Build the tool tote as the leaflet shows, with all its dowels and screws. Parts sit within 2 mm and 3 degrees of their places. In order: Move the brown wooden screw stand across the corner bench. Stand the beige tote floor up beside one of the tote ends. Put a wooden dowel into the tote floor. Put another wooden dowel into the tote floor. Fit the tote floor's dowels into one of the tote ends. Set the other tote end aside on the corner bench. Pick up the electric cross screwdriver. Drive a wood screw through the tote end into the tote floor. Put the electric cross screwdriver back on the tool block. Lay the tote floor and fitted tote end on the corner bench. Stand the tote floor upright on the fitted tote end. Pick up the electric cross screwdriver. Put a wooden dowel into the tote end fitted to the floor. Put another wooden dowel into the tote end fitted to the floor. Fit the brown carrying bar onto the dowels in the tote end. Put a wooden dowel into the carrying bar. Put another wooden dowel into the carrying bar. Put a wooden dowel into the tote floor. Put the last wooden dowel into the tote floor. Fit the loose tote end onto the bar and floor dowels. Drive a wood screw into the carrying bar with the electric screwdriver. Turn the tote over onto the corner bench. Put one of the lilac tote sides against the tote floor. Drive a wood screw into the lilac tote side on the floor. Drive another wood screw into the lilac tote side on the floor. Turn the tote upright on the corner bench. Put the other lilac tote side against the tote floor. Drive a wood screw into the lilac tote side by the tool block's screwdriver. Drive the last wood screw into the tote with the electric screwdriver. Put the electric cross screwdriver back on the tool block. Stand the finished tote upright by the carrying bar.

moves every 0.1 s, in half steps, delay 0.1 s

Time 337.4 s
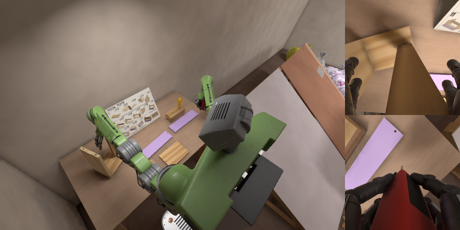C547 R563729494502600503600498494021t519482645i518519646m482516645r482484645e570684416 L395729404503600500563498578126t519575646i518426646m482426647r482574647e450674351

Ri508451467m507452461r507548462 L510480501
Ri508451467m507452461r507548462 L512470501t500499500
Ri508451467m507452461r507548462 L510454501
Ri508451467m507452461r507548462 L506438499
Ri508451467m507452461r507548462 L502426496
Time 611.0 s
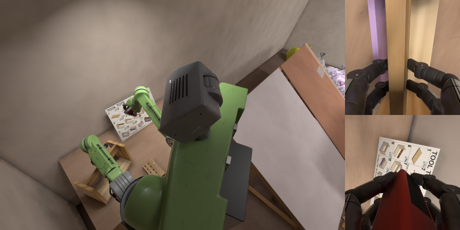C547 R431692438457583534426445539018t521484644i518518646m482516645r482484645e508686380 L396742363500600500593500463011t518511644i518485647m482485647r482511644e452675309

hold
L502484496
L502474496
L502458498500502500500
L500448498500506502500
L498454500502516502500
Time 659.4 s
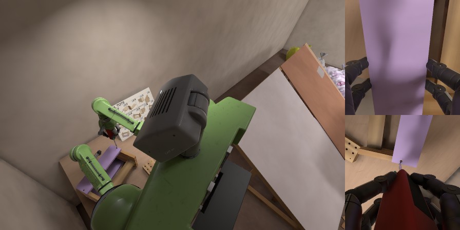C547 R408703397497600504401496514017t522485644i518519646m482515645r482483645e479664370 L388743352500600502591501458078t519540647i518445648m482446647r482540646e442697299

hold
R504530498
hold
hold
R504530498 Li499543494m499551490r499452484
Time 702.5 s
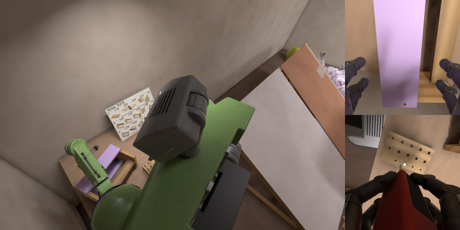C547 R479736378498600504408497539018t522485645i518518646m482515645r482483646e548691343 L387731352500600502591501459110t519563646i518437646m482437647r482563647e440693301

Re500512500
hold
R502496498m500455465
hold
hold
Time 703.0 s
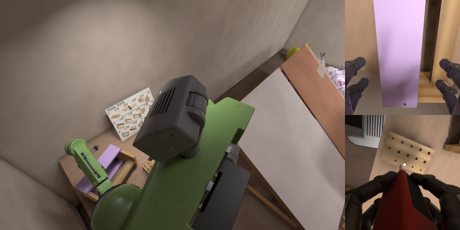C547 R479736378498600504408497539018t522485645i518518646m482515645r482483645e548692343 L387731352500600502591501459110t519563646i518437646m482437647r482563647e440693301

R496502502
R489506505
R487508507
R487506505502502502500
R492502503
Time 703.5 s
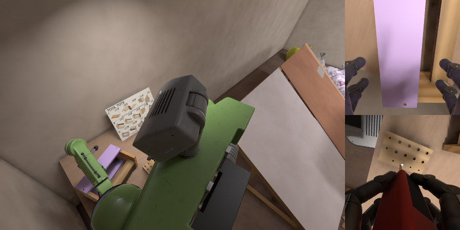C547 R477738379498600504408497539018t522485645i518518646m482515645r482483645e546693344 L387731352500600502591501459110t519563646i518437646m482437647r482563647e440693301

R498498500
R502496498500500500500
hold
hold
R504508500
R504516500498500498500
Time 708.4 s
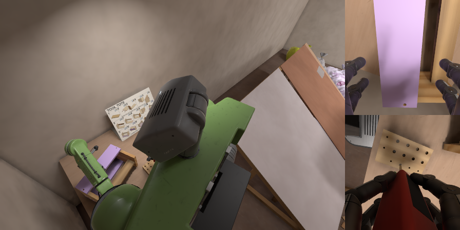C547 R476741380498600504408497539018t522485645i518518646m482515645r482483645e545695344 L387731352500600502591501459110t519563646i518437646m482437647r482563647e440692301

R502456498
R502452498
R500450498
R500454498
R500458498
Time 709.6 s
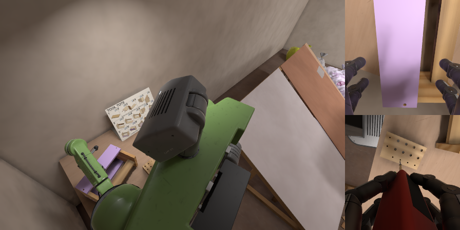C547 R476725380498600505408497539018t522485645i518518646m482515645r482483645e543687345 L387731352500600502591501459110t519563646i518437646m482437647r482563647e440692301

hold
R502498498
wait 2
L505494491498502502500t500498500i500503500m500502500r500497500
L508488481494506501500t500492500i500509500m500508500r500492500
Re498502500 L517482458488514503500t500489500i500512500m500512500r500488500e520484484
L526476435479522506500t500490500i500512500m500512500r500488500
L538472414473532509500t500493500i500513500m500512500r500488500
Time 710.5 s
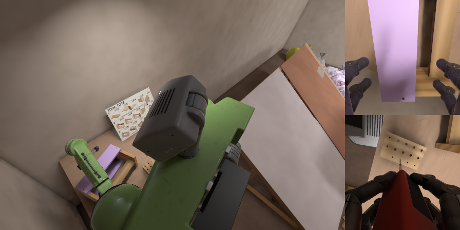C547 R476725380498600504408497539018t522485645i518518646m482515645r482483645e543688345 L388729348499600498589500455096t519556646i518444646m482444647r482556647e442691299

L544470402467538508500t500496500i500513500m500512500r500488500
L544470398463542510500t500496500i500512500m500512500r500488500
R500496498 L546474401460544511500t500494500i500512500m500512500r500488500
R494492499502494502500 L545480407460546511500t500492500i500512500m500512500r500488500
R484482500504484502500 L544484415460548511500t500491500i500510500m500511500r500489500
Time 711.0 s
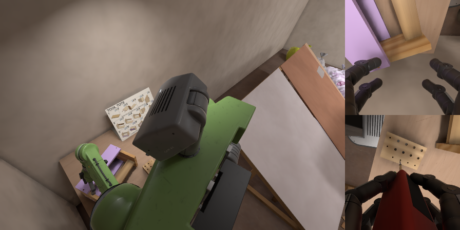C547 R476725380498600504408497539018t522485645i518518646m482515645r482483645e543688345 L398722324484595473570491429069t519547646i518462646m482461647r482539647e457685286

R470470502507472505500 L543490425458550513500t500490500i500505500m500505500r500495500e562512433
R455458503509460505500 L544496435458552515500t500488500i500503500m500504500r500496500e557512426
R445448502511452507500 L543504447458552515500t500499500i500502500e547514425
R442440499513448508500 L539510456460550515500t500492498i500515496m500515496r500484496e535518426
R442438495515448508500 L536516470462550516500t500498500i500501500m500501500r500499500
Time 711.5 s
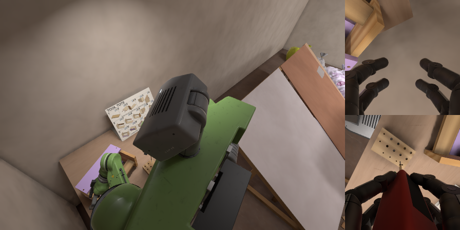C547 R469719380493599509402492516018t522485645i518518646m482515645r482483645e537688349 L408719307460581457539472412046t519533647i518471646m482471647r482529647e473688268

R444436493515448508500e462482516 L534520482462548516500t500495500
R445438488515450508500t496532481m500454464 L533526494462548516500t500498501
R446440484513450508500 L532532502464548516500
R446446478513450508500 L531538512464548516500
R447450472511450507500 L530542522464548518500
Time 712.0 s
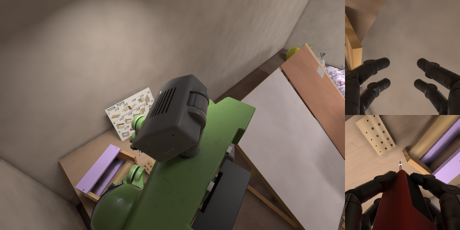C547 R453703379481597516406487469018t522485645i518518646m482515645r482483645e526685353 L416723302430558458505445416040t519529646i518473646m482473647r482527647e474692251

R450460466509450505500 L531548532464548518500
R452466462508450503500 L530552540464548518500
R453470458508448503500 L529558548463550520500
R453470456510448503500 L530562556463550522500
R451468456511448505500 L529568564463550524500
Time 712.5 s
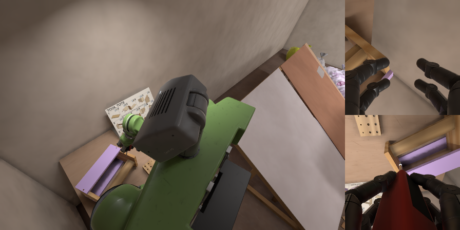C547 R438692369470594513433489427018t522485645i518518646m482515645r482483645e516682355 L423736311406530482484418445040t519528647i518472646m482472647r482528647e466697251

R451464456511448505500e474496499 L526570571463550524500e500536538
R451458458513448506500 L521572577463550524500
R449452458515448506500 L521572581465548524500
R448448460515450508500 L519570577467544524500
R450456462515452506500 L516564570471540521500
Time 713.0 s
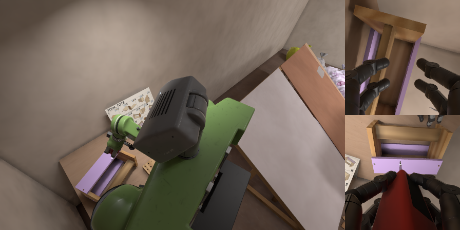C547 R424683358462592508474498403018t522485645i518518646m482515645r482483645e504678353 L429753331402507518490402482040t519528647i518472646m482472647r482528647e467705262

R452468464516452502500 L512548554480530514500
R452480466518454498500 L510530535487518509500
R453496470519456494500 L506514517494510503500
R451510472519456492500e457484489
R448518476518456488500e455482489
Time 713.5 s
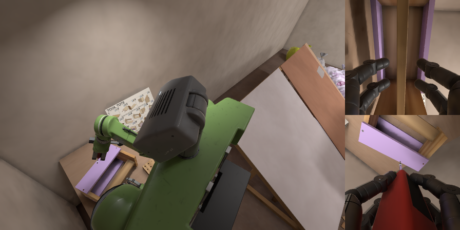C547 R411677349460591505517513402018t522485645i518518646m482515645r482483645e490674351 L432764344408499539501400500040t519528647i518472646m482472647r482528647e471709271

R446522476518456486500e449480488
R443528473516456484500e445478488
R439534471512456481500e443472487 Le498504498
R436538464508456481500e437464487 L502500500
R432540460505456478500e429460486
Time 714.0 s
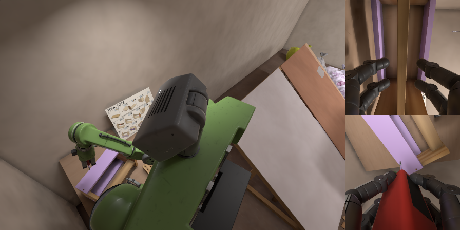C547 R396684342472596505556520419018t522485645i518518646m482515645r482483645e476667347 L432764344408500539500400500040t519528647i518472646m482472647r482528647e471708271

R432538458501456478500e419456484 L502498500
R436538458497456477500e417456486
R448534464495458477500e425454489
R461526469494462481500e437450491
R476516479495474487500e457460493
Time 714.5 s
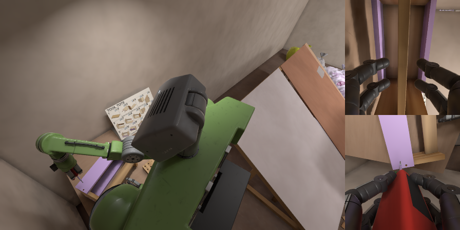C547 R379694331494600498585504448017t522485645i518518646m482515645r482483645e456655343 L432764344408500539500400500040t519528647i518472646m482472647r482528647e470708271

R489508489497484494500e474476497
R500502498498492498500e488492501
hold
R504498502
hold
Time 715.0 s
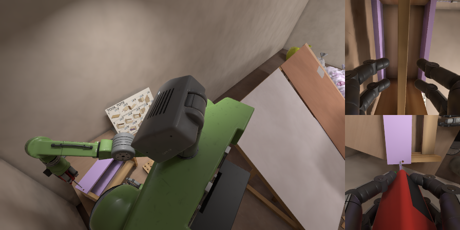C547 R376697328502600495592496461017t522485645i518518646m482515645r482483646e450649342 L432764344408500539500400500040t519528647i518472646m482472647r482528647e470709270

hold
hold
hold
R506494503
R508494503 L504498502
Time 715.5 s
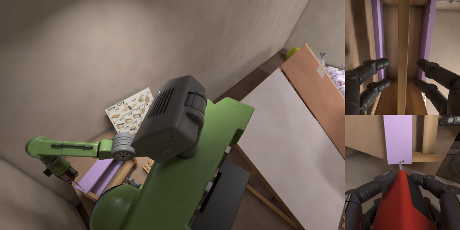C547 R376697328502600495592497461017t522485645i518518646m482515645r482483645e450649342 L432764344408500539500400500040t519528647i518472646m482472647r482528647e470709270

hold
hold
hold
R506496499
R511498495
R513500493
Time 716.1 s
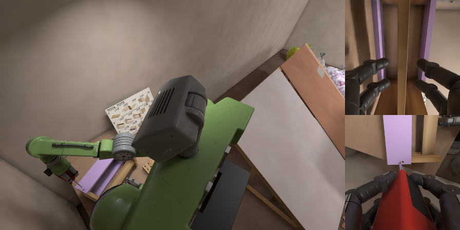C547 R376697328502600495592497461017t522485645i518518646m482515645r482483646e450649342 L432764344408500539500400500040t519528647i518472646m482472647r482528647e470709271

R513500493
R511498495
hold
hold
hold
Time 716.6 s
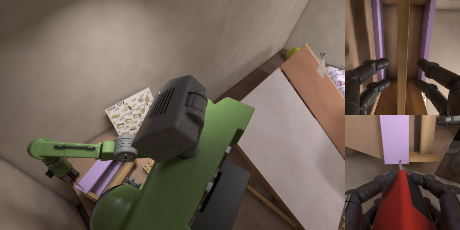C547 R378698326502600495592497461017t522485645i518518646m482515645r482483645e452651342 L432764344408500539500400500040t519528647i518472646m482472647r482528647e470709271

R502502500
R502506500498500500500
R504508500
R504508500
R504510500
R504508500
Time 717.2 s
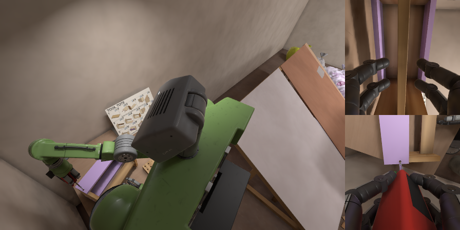C547 R378700326502600494592496461017t522485645i518518646m482515645r482483645e452652342 L432764344408500539500400500040t519528647i518472646m482472647r482528647e470709271

R504504500
hold
hold
hold
R506498501
hold
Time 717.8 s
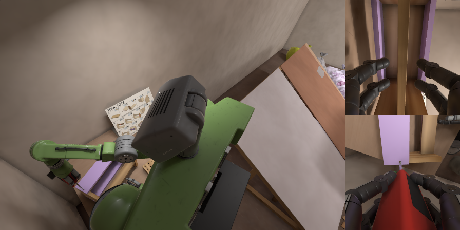C547 R378702326502600494592496461017t522485645i518518646m482515645r482483645e452653342 L432764344408500539500400500040t519528647i518472646m482472647r482528647e470709271

R506500501
R506498501502500500500
R508500499
R506500499
hold
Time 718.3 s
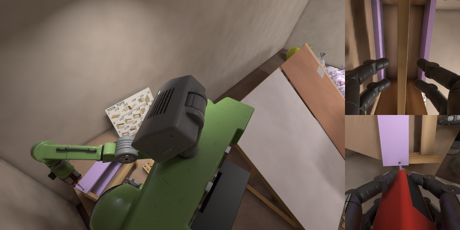C547 R378703326502600495592496461017t522485645i518518646m482515645r482483645e452654342 L432764344408500539500400500040t519528647i518472646m482472647r482528647e470709271

hold
hold
R506496501
hold
hold
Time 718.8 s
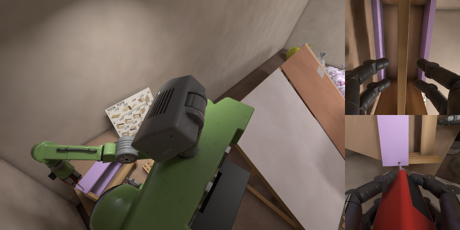C547 R378703326502600495592496461017t522485645i518518646m482515645r482483645e452654342 L432764344408500539500400500040t519528647i518472646m482472647r482528647e470709271

R506496499500500502500
hold
hold
hold
hold
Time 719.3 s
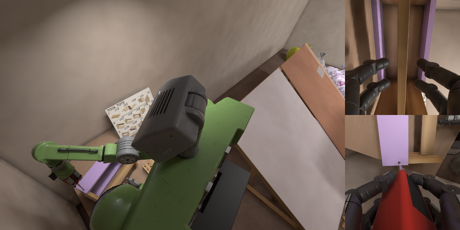C547 R379703326501600495592497461017t522485645i518518646m482515645r482483645e453655341 L432764344408500539500400500040t519528647i518472646m482472647r482528647e470709271

R506496501
Rt495532481m501454463
hold
hold
R506496501498500498500
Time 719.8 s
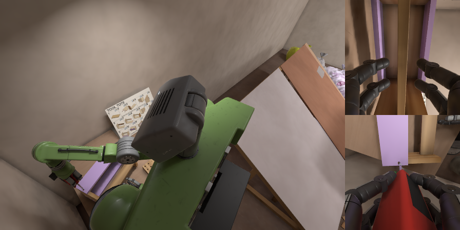C547 R379703326501600495592497461017t522485645i518518646m482515645r482483645e453655341 L432764344408500539500400500040t519528647i518472646m482472647r482528647e470709271

hold
hold
hold
R506496499
hold
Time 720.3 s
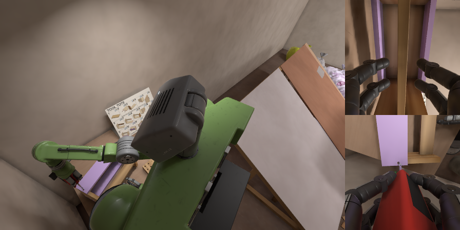C547 R379703326502600495592496461017t522485645i518518646m482515645r482483645e453655342 L432764344408500539500400500040t519528647i518472646m482472647r482528647e470709271

R506498499500500500500
hold
R506498499
hold
hold
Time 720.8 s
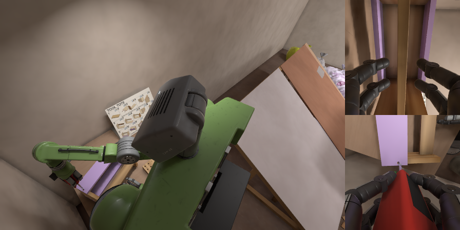C547 R379703326501600495592497461017t522485645i518518646m482515645r482483645e454655341 L432764344408500539500400500040t519528647i518472646m482472647r482528647e470709271

hold
R504498500
R502498500
R500500502
hold
R500500502
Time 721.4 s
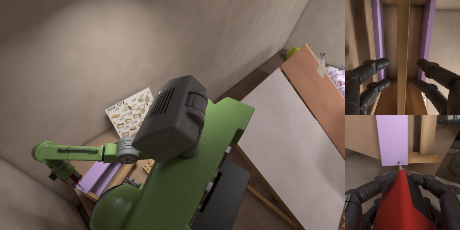C547 R379703326501600495592497461017t522485645i518518646m482515645r482483645e453655341 L432764344408500539500400500040t519528647i518472646m482472647r482528647e470709271

R500500502
hold
R502500502502500500500
hold
hold
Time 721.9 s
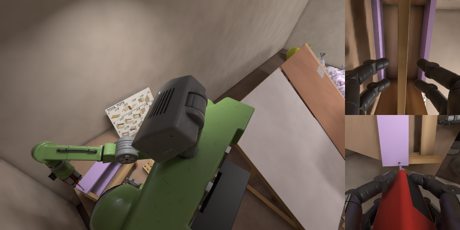C547 R378704326502600496592497461018t522485645i518518646m482515645r482483646e452654341 L432764344408500539500400500040t519528647i518472646m482472647r482528647e470709271

hold
hold
R502498500498500502500
hold
hold
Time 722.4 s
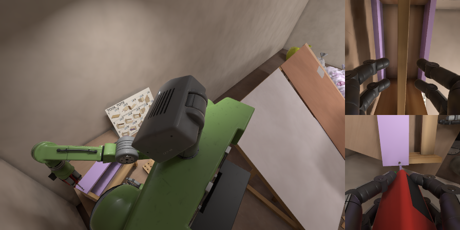C547 R378704326501600495592497461018t522485645i518518646m482515645r482483645e452654341 L432764344408500539500400500040t519528647i518472646m482472647r482528647e470709271

R502500500
R504502500
R504504502
R506506503
hold
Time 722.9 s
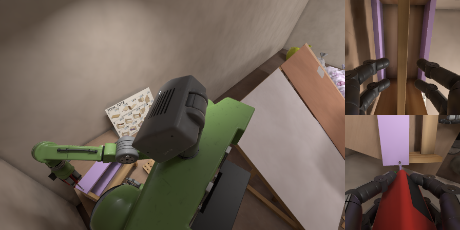C547 R378704326501600495592497461018t522485645i518518646m482515645r482483645e452655342 L432764344408500539500400500040t519528647i518472646m482472647r482528647e470709271

R504508500
L502500500
hold
hold
hold
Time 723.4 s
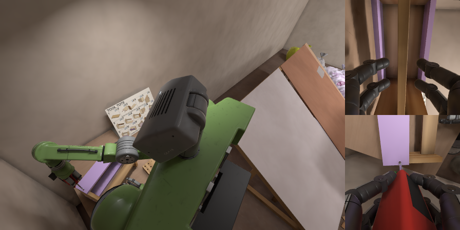C547 R378704326501600495592497461018t522485645i518518646m482515645r482483645e452655342 L432764344408500539500400500040t519528647i518472646m482472647r482528647e470709271

Rt496532480m500455466
R504508502
R506510503
R506510503
hold
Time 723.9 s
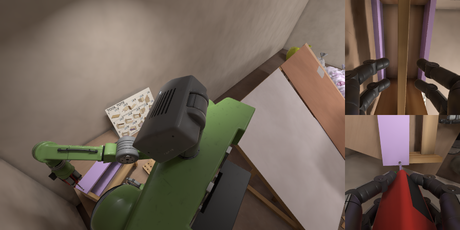C547 R378704326501600495592497461017t522485644i518518646m482515645r482483645e452655342 L432764344408500539500400500040t519528647i518472646m482472647r482528647e470709271

R504512502
hold
R504514500
hold
hold
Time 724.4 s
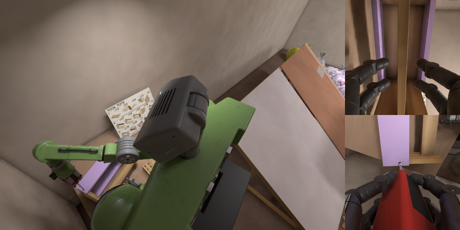C547 R379704326501600495592497461017t522485644i518518646m482515645r482483645e453655342 L432764344408500539500400500040t519528647i518472646m482472647r482528647e470709271

hold
R502516500
hold
R504518500
hold
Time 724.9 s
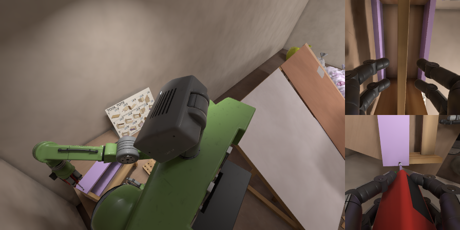C547 R379704326501600495592497461017t523485644i518518646m482515645r482483645e452655342 L432764344408500539500400500040t519528647i518472646m482472647r482528647e470709271

hold
R504518500
hold
hold
hold
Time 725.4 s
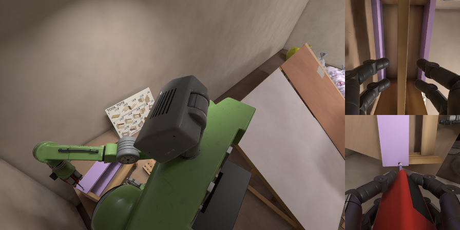C547 R379704326501600495592497461017t523485644i518518646m482515645r482483645e453655342 L432764344408500539500400500040t519528647i518472646m482472647r482528647e470709271

R502514500
R500510500
R500504500
R500500500
R500496500
